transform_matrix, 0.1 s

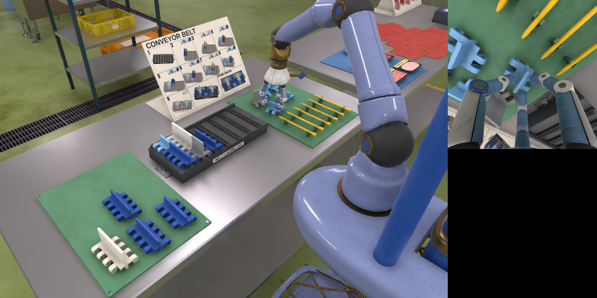R 551 -215 42, 0 0 -100, -24 97 0, 31, tips 0 -24 147, 20 12 147, -21 12 147. Base. Camera -137 717 725, 56 -54 -62, -69 -72 0
matrix: -0.971 -0.238 0.000 0.551 -0.238 0.971 -0.003 -0.215 0.000 -0.003 -1.000 0.042; gripper: 0.031; thumb: 0.000 -0.024 0.147; index: 0.020 0.012 0.147; middle: -0.021 0.012 0.147
base: 0.000 0.000 0.000

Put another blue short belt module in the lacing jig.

matrix: -0.972 -0.237 0.003 0.551 -0.237 0.972 -0.004 -0.215 -0.002 -0.004 -1.000 0.034
